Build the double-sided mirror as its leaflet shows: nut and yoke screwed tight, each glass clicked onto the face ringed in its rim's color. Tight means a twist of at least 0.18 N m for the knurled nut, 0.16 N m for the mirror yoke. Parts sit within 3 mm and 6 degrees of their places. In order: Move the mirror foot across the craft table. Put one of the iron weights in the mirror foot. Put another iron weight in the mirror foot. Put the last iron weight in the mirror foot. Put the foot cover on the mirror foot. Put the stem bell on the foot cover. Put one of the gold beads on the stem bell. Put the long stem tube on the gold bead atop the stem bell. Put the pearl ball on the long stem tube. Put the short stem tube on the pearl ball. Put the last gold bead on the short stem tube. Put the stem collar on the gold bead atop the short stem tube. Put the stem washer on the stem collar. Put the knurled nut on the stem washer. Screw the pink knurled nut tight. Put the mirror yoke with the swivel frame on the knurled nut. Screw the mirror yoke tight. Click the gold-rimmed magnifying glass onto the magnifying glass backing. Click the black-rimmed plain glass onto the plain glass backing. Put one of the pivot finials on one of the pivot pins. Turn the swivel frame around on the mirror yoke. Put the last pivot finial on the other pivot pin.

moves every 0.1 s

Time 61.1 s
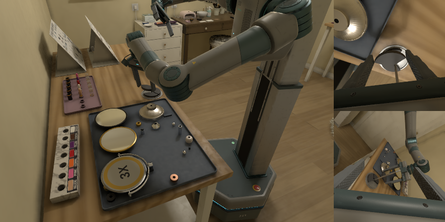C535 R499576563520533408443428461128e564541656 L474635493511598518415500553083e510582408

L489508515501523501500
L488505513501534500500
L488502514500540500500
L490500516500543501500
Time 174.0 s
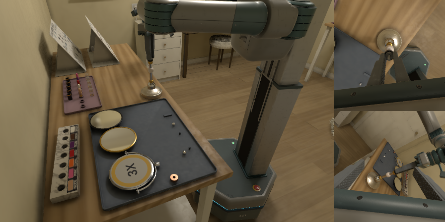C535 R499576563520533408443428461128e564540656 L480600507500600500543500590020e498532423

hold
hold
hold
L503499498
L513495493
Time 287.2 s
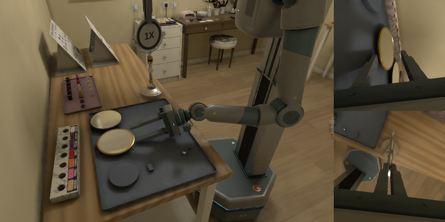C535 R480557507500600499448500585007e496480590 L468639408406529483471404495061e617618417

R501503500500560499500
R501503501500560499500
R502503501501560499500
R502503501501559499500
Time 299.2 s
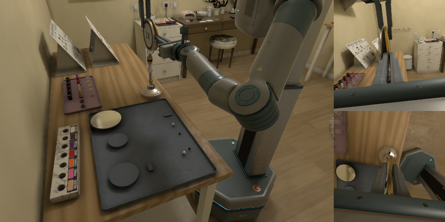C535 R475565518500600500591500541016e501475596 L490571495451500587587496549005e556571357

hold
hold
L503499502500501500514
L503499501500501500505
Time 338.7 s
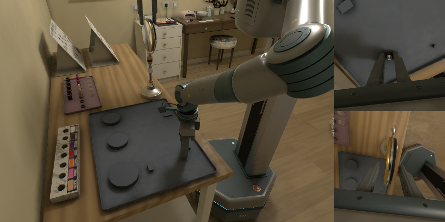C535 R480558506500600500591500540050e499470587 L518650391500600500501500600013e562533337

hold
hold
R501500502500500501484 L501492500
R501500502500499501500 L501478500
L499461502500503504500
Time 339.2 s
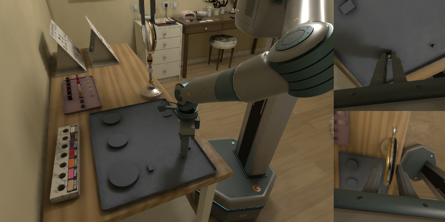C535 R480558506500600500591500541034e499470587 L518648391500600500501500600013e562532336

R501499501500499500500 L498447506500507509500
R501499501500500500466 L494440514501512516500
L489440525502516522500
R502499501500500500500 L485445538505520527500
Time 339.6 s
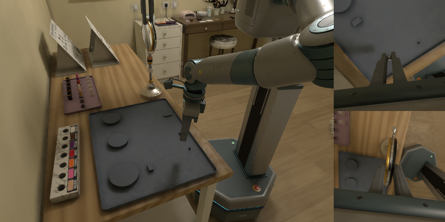C535 R480558506500600500591500541020e499470587 L516629395484599502513500599013e572525332

L482451549507522530500
L478456555510523531500
L473460558513525532500
L473460560516526533500
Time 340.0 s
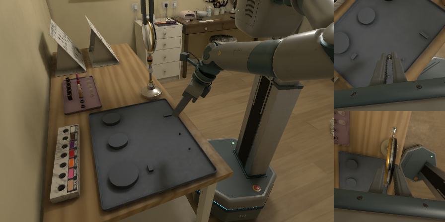C535 R480558506499600500591501541020e499470586 L508614411454587519538500593013e578525330

L478458562518526532500
L488455563520525530500
L496453564520524526500
L500455561520522523500
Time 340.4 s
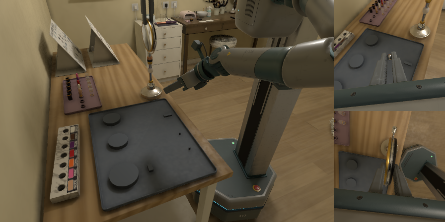C535 R480558506499600500591500541020e499470586 L501599432438560551563500578013e583529329

L499458556520520520500
L497462551519519518500e495530507
R501499501 L496463550520518516500
L495461551520518515500
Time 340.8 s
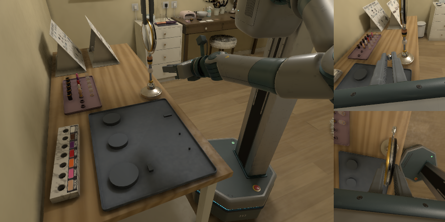C535 R480558506499600500591500541020e499470587 L500585450442532575579500561013e582537331

L493462554520517513500
L490463557520516512500
L487471556517513509500
L486480551511508506500
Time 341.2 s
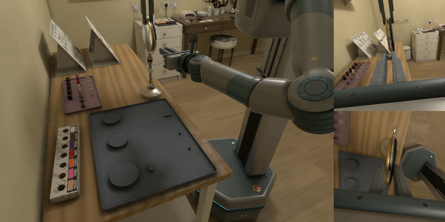C535 R480558506500600500591500541020e499470586 L497574469456506589590500544013e576558340

L486489543506504503500
L488495535
L491498524
L496499513
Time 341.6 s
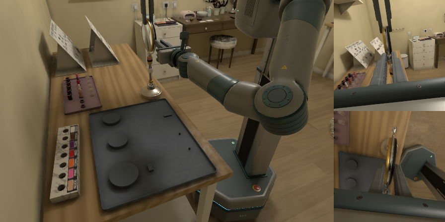C535 R480558506500600500591500541020e499470586 L492571481459500591591500541013e565565348

hold
hold
hold
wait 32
L499498502
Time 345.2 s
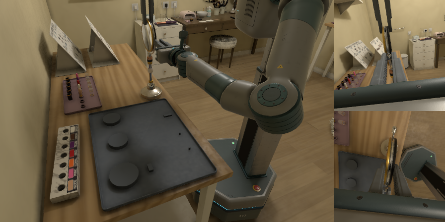C535 R480558506500600500591500541020e499470586 L491571482459500591591500541013e564565349

L497497502
hold
hold
hold
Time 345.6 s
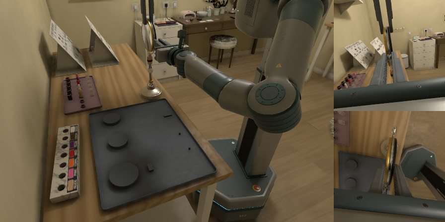C535 R480558506500600500591500541020e499470586 L490571483459500591591500541013e563565349

L501499501
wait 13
L500500502
L500500503
hold
hold
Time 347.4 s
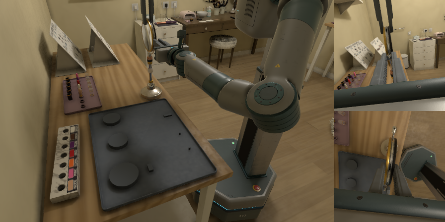C535 R480558506500600500591500541020e499470586 L490571483459500591591500541013e562565350

hold
hold
hold
hold
L502499501
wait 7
L500499501
L499499503
L499499505
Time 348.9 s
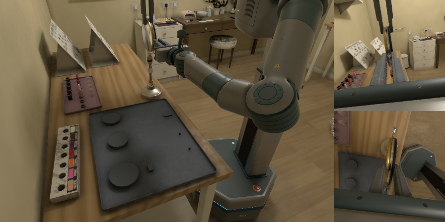C535 R480558506500600500591500541020e499470586 L490571484459500591591500541013e562565350

L499499506
L499499506
L498499507
hold
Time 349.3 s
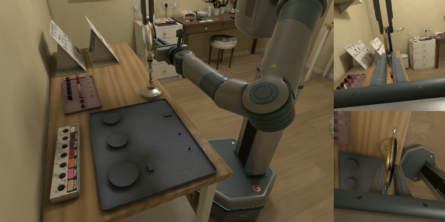C535 R480558506500600500591500541020e499470586 L489571485459500591591500541013e560565351

L499499504
hold
hold
hold
R501499501 L501499501
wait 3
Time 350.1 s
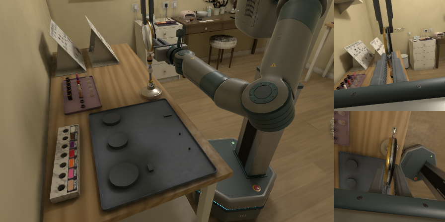C535 R479558506500600500591500541020e499470587 L489571485459500591591500541013e560565351

R501499502500500500540 L501499502500500500518
R501499502500500500540
R501499502500500500540
R501500501500500500514
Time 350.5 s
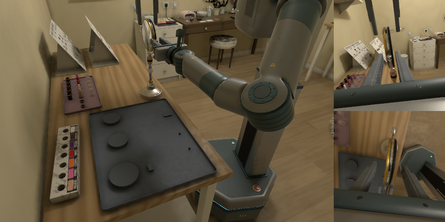C535 R479558506500600500591500541070e499470587 L489571486459500591591500541031e560565351

hold
hold
R502497500 L502499499
R502485500 L505499491
R503470500 L509499481
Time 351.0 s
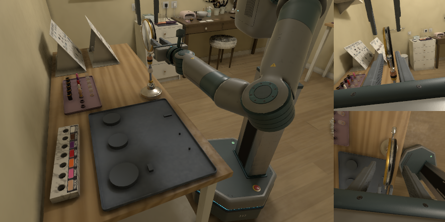C535 R479557506500600500591500541070e499470587 L489571485459500591591500541031e560565350

R503455500 L515499468
R503448500 L521499459
R502451501 L523499455
R502461500 L522499457
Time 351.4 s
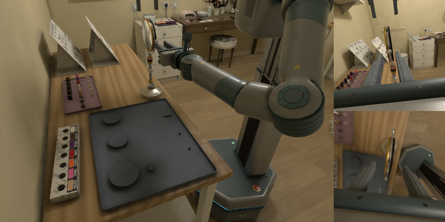C535 R480541506500600500591500541070e503463587 L495571472459500591591500541031e574563343

R501476501 L517499464
L512499473
L507499485
L504499494
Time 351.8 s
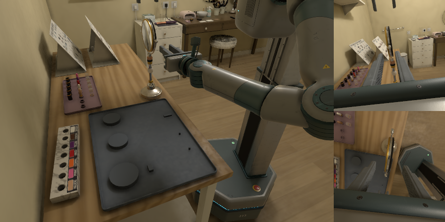C535 R480536506500600500591500541070e504460587 L500571461459500591591500541031e586560339

hold
hold
hold
hold
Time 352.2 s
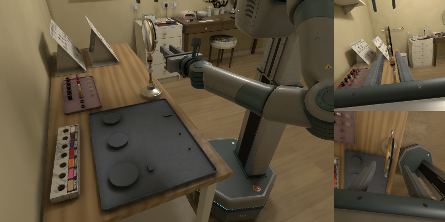C535 R480536506500600500591500541070e504460587 L500571461459500591591500541031e587560339

hold
R501499501
hold
hold
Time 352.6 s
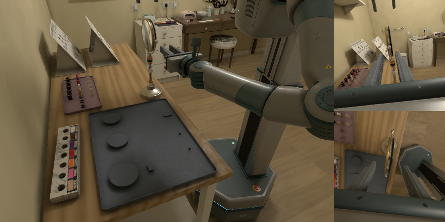C535 R480536506500600500591500541070e504460587 L500571461459500591591500541031e587560339

hold
hold
hold
hold
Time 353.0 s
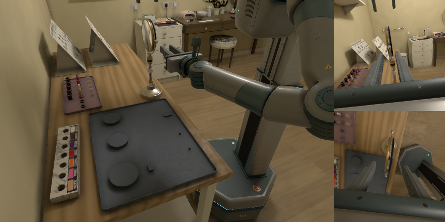C535 R480536506500600500591500541070e504460587 L500571461459500591591500541031e587560339

done
